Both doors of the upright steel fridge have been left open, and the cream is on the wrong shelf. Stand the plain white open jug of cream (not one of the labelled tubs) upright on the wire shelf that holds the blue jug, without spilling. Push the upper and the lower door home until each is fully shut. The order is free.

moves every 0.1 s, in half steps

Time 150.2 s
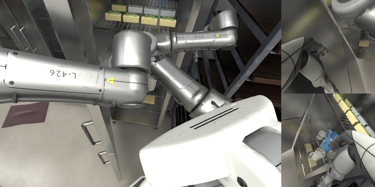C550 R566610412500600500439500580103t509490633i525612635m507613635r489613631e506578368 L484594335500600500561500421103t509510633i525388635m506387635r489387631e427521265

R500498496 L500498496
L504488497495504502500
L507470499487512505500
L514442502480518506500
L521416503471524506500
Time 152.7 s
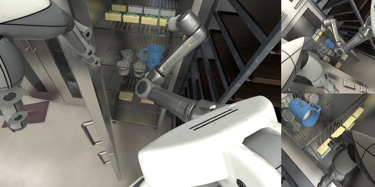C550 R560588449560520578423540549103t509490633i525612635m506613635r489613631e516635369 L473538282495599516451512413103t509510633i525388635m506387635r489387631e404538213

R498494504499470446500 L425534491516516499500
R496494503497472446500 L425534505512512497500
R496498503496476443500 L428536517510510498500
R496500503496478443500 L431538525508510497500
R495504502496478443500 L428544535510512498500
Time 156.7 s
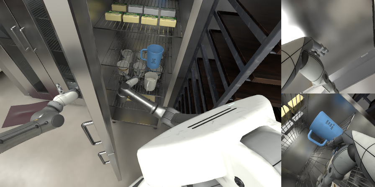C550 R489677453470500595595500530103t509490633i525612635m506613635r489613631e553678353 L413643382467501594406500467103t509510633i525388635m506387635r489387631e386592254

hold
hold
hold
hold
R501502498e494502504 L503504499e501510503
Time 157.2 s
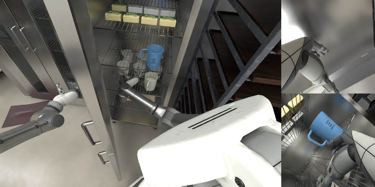C550 R489677453470500595595500530103t509490633i525612635m506613635r489613631e553678353 L413643382467501594406500467103t509510633i525388635m506387635r489387631e386592254

R501512498e494512504 L504512497e501520503
R503524499e494522504 L504524497e501530503
R503532499e494532504 L503532499e500540504
R503540499e493538501 L503540499e500548504
R503550499e491540500 L503550499e502554505
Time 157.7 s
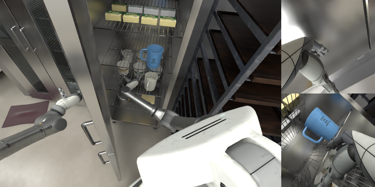C550 R489686454470500595595500530103t509490633i525612635m506613635r489613631e553685353 L413652382467501594406500467103t509510633i525388635m506387635r489387631e386599254

R503548499e491538500 L503548499e502552505
R502542496e493538501 L503542499e500548504
R502540496e494538504 L503538499e501546503
R503540499e494538504 L502540496e501546503
R503538499e494538504 L504538497e501544503
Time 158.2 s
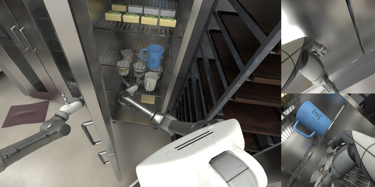C550 R489698454470500595595500530103t509490633i525612635m506613635r489613631e553695352 L413664382467501594406500467103t509510633i525388635m506387635r489387631e386611254

R503538499e492538503 L503538499e500546504
R503538499e494538504 L503538499e500546504
R503538499e494538504 L503538499e500546504
R501536498e494538504 L503536499e500544504
R501540498e493538501 L503540499e500546504
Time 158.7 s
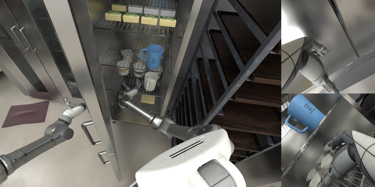C550 R489707453470500595595500530103t509490633i525612635m506613635r489613631e553706352 L413673382467501594406500467103t509510633i525388635m506387635r489387631e386622254

R503540499e493538501 L503540499e500546504
R503538499e495538502 L501538498e501544503
R503540499e494538504 L502538496e501544503
R503538499e494538504 L504538497e501544503
R503538499e494538504 L503538499e500546504
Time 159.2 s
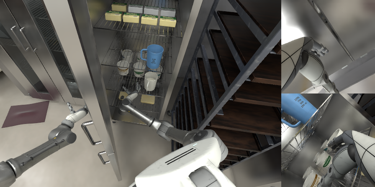C550 R489719454470500595595500530103t509490633i525612635m506613635r489613631e553717352 L413685382467501594406500467103t509510633i525388635m506387635r489387631e386632254

R501538498e495538502 L503538499e500546504
R501538498e495538502 L503538499e500544504
R501538498e495538502 L503538499e500544504
R503536499e496538503 L503536499e500544504
R503540499e496538503 L503538499e501546503
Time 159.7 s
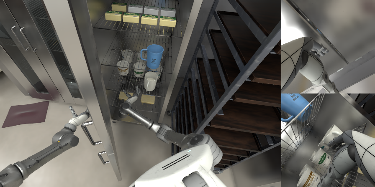C550 R489729453470500595595500530103t509490633i525612635m506613635r489613631e553727352 L413695382467501594406500467103t509510633i525388635m506387635r489387631e386643254

R503538499e495538502 L503538499e501544503
R503534499e495538502 L503536499e501542503
R501526498e497538505 L503526499e501534503
R503516499e497524505 L501514498e502524501
R503504499e496508505
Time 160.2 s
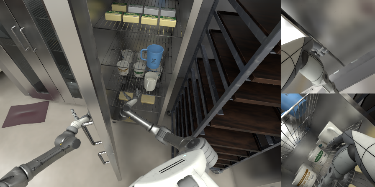C550 R489737453470500595595500530103t509490633i525612635m506613635r489613631e553737353 L413703382467501594406500467103t509510633i525388635m506387635r489387631e387651254

hold
hold
L503500499
hold
E497497
E479483
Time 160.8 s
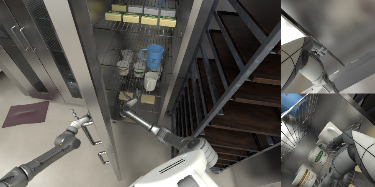C550 R489737453470500595595500530103t509490633i525612635m506613635r489613631e553737353 L413703382467501594406500467103t509510633i525388635m506387635r489387631e386651254

E452462
E428443
E423439
E442454
hold
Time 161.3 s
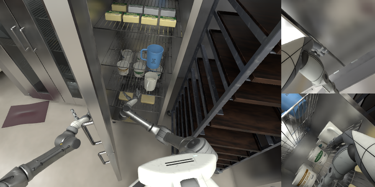C550 R489737453470500595595500530103t509490633i525612635m506613635r489613631e553737353 L413703382467501594406500467103t509510633i525388635m506387635r489387631e386652254

hold
hold
hold
hold
hold
hold
